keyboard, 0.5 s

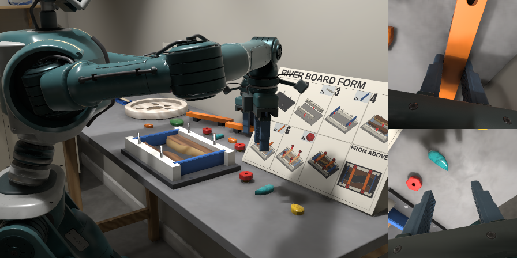R 150 315 917, 0 100 0, 4 0 -100, 50. L 184 430 1399, 1 100 0, 62 0 79, 24. Base. Camera 456, -1 29 96, 100 2 0

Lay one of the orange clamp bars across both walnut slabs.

L> a9 r50 s8 x24
